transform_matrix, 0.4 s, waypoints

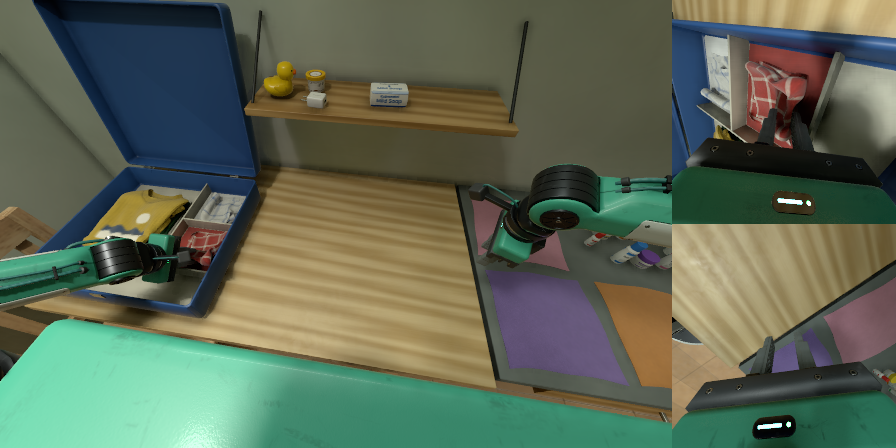R 455 -264 191, 18 0 -98, 91 -38 16, 30. L 419 468 51, 56 -1 -83, -83 0 -56, 21. Base. Head 9 52. Camera 128 12 647, 61 9 -78, 15 -99 0
right matrix: 0.371 0.912 0.176 0.455 0.926 -0.377 -0.001 -0.264 0.065 0.163 -0.984 0.191; gripper: 0.030
left matrix: -0.002 -0.831 0.556 0.419 -1.000 -0.002 -0.007 0.468 0.007 -0.556 -0.831 0.051; gripper: 0.021
base: 0.000 0.000 0.000
head: 0.152 0.899

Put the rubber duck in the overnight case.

right matrix: 0.371 0.912 0.175 0.454 0.926 -0.377 0.001 -0.264 0.067 0.162 -0.984 0.191
left matrix: -0.002 -0.852 0.523 0.409 -1.000 -0.003 -0.007 0.469 0.007 -0.523 -0.852 0.078
head: 0.149 0.899
